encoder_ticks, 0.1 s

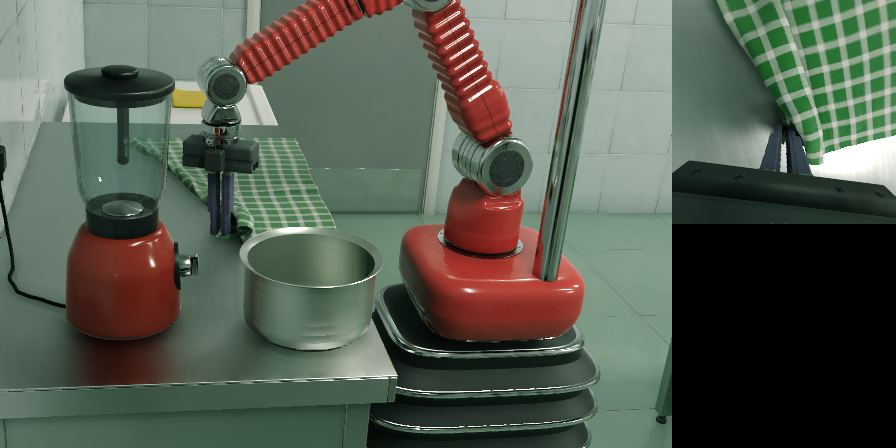R joints -10 24 99 1 58 122, 564 97 14, -2 1 -100, -92 38 2, 9. Camera 690 1697 693, -19 -90 -38, -98 18 7
1938,2316,3172,2059,2714,3431,9

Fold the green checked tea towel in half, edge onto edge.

1934,2311,3182,2059,2709,3434,5
